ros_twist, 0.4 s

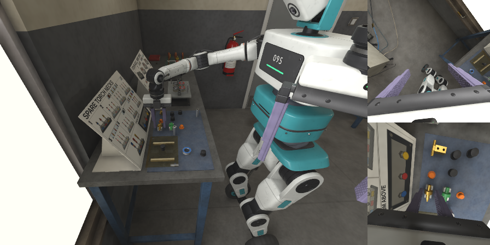R 564 -177 25, 0 0 -100, -100 8 0, 38. L 306 378 323, 0 0 -100, 76 -65 0, 128. Base. Camera 532 523 542, -11 -80 -59, -99 13 1

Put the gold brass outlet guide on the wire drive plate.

right_twist: {linear: {x: 0.001, y: -0.002, z: -0.009}, angular: {x: 0.00, y: 0.00, z: 0.00}}
right_gripper: {position: 0.030}
left_twist: {linear: {x: 0.000, y: 0.000, z: 0.000}, angular: {x: 0.00, y: 0.00, z: 0.00}}
left_gripper: {position: 0.128}
cmd_vel: {linear: {x: 0.000, y: 0.000}, angular: {z: 0.000}}
